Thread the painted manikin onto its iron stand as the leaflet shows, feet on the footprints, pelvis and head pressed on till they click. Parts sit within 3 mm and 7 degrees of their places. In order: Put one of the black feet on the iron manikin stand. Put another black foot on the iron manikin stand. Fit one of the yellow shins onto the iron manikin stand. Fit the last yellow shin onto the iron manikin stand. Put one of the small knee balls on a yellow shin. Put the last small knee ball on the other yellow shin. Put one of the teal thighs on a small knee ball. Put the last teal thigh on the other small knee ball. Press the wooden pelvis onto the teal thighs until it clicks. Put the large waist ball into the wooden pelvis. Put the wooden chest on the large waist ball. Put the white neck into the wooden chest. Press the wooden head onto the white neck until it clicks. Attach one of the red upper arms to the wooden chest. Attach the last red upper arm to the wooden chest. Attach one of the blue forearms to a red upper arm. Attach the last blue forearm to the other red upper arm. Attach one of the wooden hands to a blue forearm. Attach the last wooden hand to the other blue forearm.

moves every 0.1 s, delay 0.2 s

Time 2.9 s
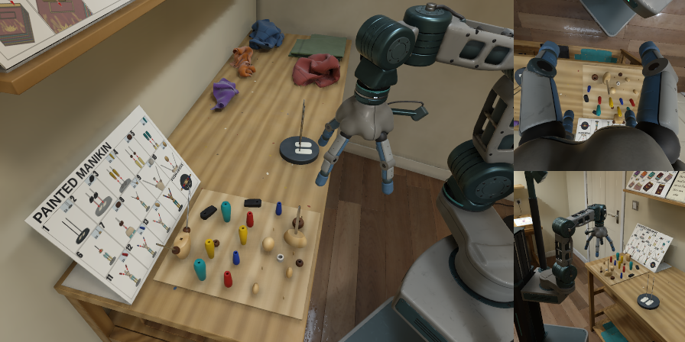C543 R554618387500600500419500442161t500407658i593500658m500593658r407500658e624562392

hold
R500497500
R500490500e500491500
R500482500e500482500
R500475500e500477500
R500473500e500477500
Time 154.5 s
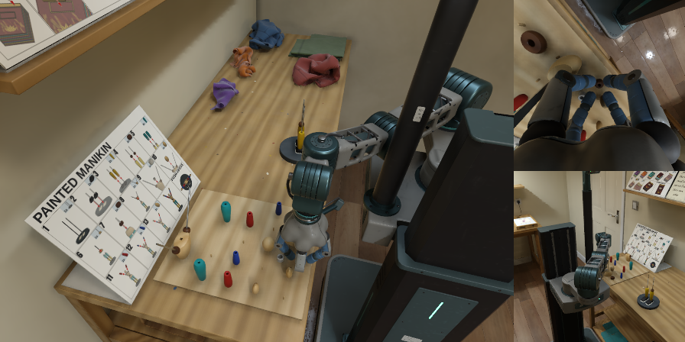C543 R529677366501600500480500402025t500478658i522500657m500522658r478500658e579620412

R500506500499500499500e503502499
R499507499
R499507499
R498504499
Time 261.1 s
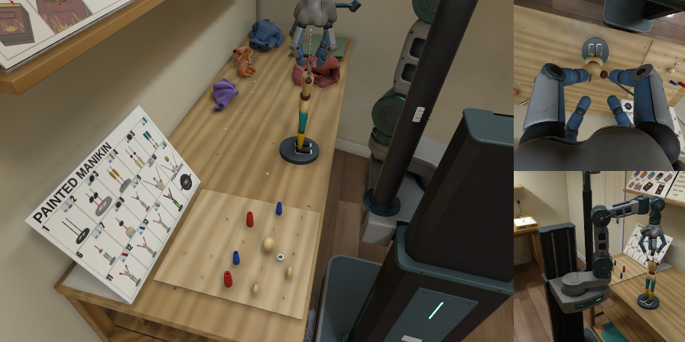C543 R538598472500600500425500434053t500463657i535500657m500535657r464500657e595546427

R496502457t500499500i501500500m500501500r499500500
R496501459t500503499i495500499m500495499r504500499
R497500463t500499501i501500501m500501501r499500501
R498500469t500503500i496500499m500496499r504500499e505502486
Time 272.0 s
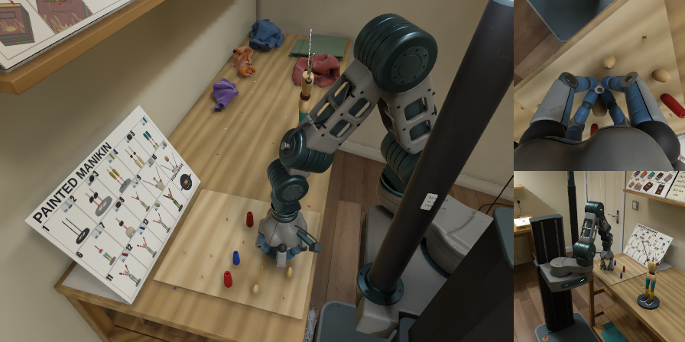C543 R517679369500600500400500506016t500483658i518500657m500517658r483500658e556554379

R500476501
R497479503
R492484508500499499500
R488491515500497499500
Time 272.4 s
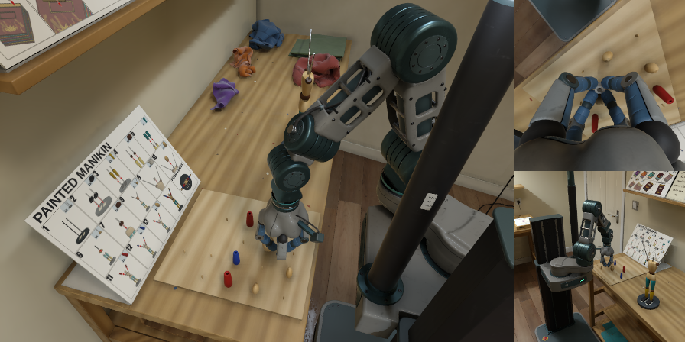C543 R517670369500600500400500506016t500483658i518500657m500517658r483500658e563550381

R485497520500496500500
R482501523500496500500
R480502525500496500500
R479500528500495500500
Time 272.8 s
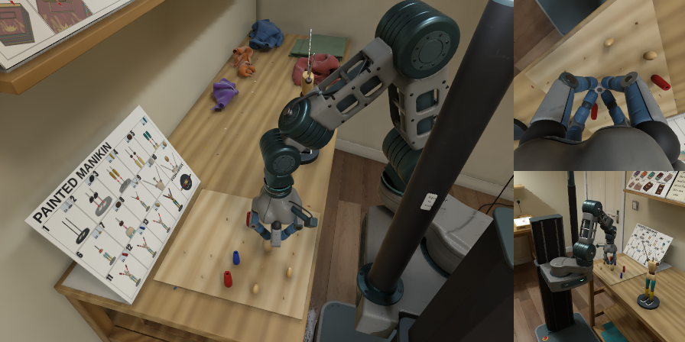C543 R512665375500600500400500503016t500483658i518500657m500517658r483500658e563550383

R480498530500495501500
R483499529500496501500
R485501525501496500500
R487502520501497500500
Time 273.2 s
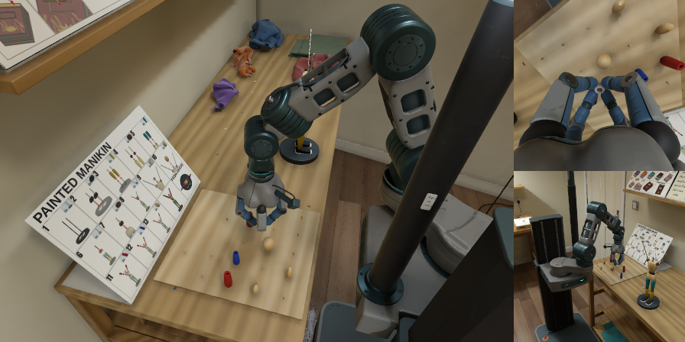C543 R503666386500600499400500496016t500483658i518500657m500517658r483500658e558553387

R489503514500498501500
R494506509500499501500
R499509504
R500508501
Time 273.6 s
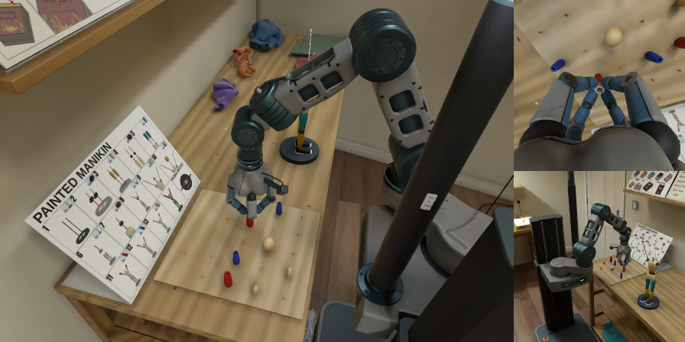C543 R497666395500600500400500491016t500483658i518500657m500517658r483500658e554556391

R501506501
hold
hold
hold
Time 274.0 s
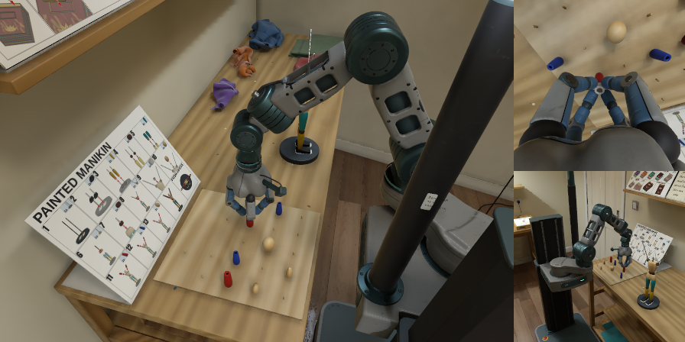C543 R497670396500600500400500491016t500483658i518500657m500517658r483500658e552557392

R500497500
R500494500
R500492500
R501492500
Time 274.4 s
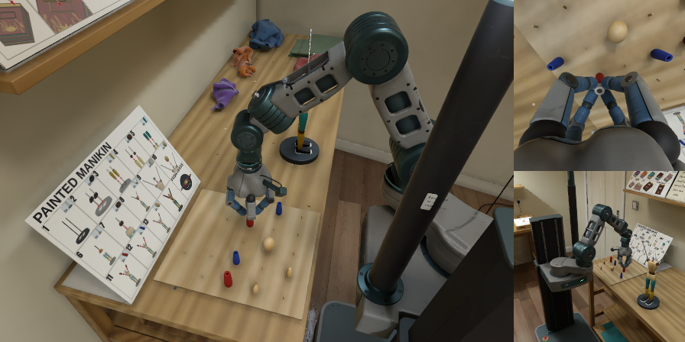C543 R497669396500600500400500491015t500483658i518500657m500517658r483500658e552557392

R502490501
R504487503
R506483504
R508479505
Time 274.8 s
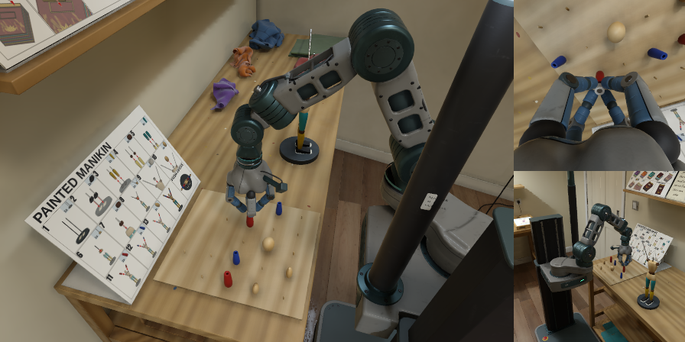C543 R498665397500600500400500491015t500483658i518500657m500517658r483500658e555555392

R510474506
R512470507
R514467509
R516464510
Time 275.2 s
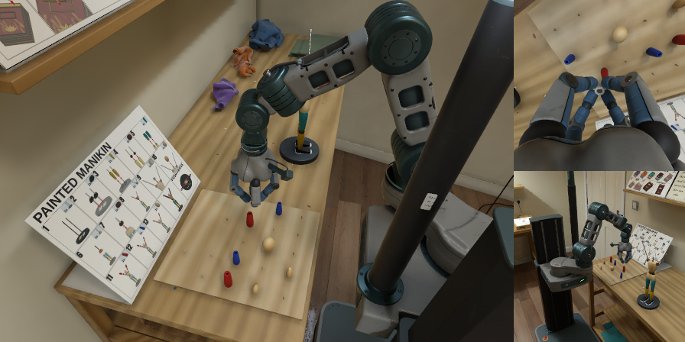C543 R501657399499600500400499491015t500483658i518500657m500517658r483500658e561553392

R518461511
R520460513
R521462515
R522465518500499499500
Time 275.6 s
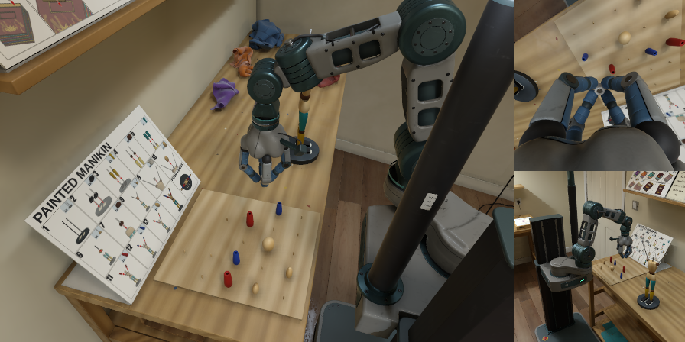C543 R507642403499600500400499491015t500483658i518500657m500517658r483500658e573548393

R525468520500496499500
R527471522500493499500
R528473524500490499500
R528475525500488499500
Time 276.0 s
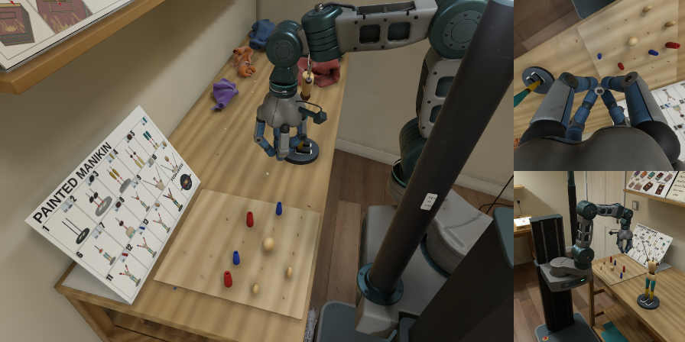C543 R518625411499600500401499487015t500483658i518500657m500517658r483500658e589546393

R529478527500487500500
R531482529500488500500
R530483529500489499500
R528484527500489499500
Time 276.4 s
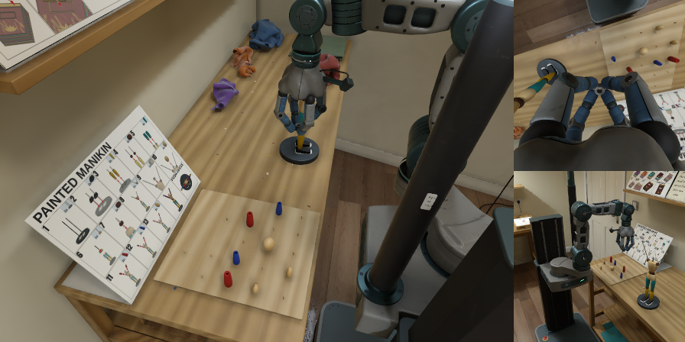C543 R529616421499600500404499472015t500483658i518500657m500517658r483500658e596546394

R527485526500489500500
R528486527501489500500
R529486528501490499500
R529485528500490499500
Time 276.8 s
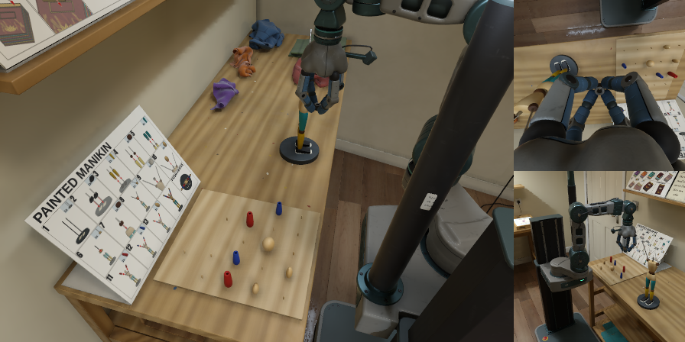C543 R541609433500600499410499456015t500483658i518500657m500517658r483500658e602546395

R528485530500488500500
R526486532500487500500
R522487534500490500500
R516490535500493500500
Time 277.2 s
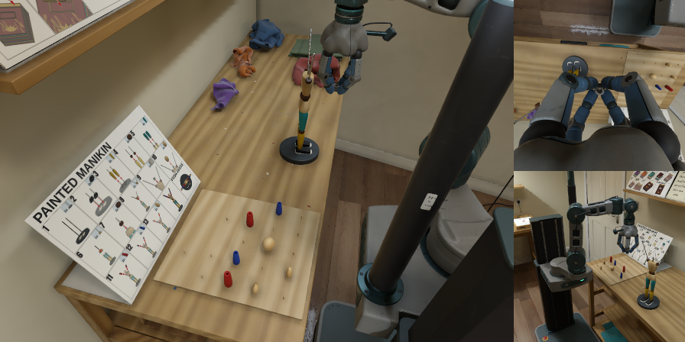C543 R553602446500600500418500442015t500483658i518500657m500517658r483500658e606546397

R508493537
R500496539
R494498537
R490498534
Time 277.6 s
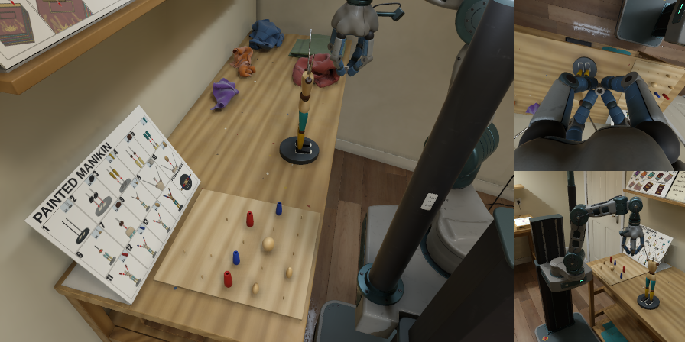C543 R560598460500600499425500434015t500483658i518500657m500517658r483500658e604547405

R485498529
R481499524
R475501517
R472502509
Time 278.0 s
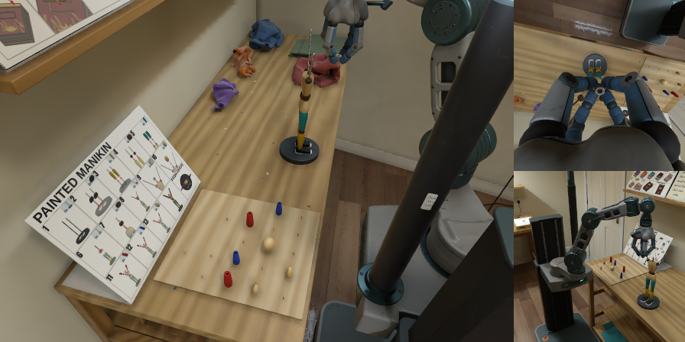C543 R556597475500600499425499434015t500483658i518500657m500517658r483500658e594552418

R473502504
R476501502
R481505501
R486509501
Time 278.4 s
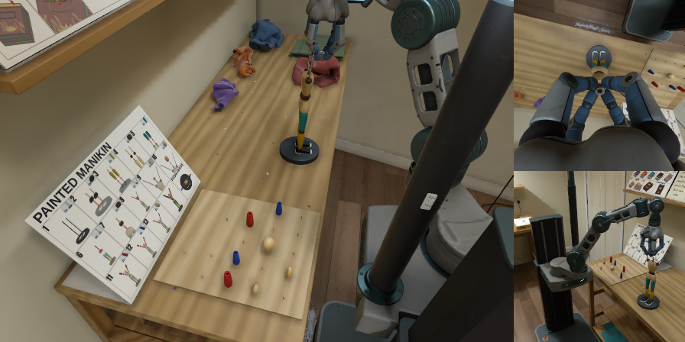C543 R544597480500600500425500434015t500483658i518500657m500517658r483500658e582558425

R493509501
R498507500
hold
hold
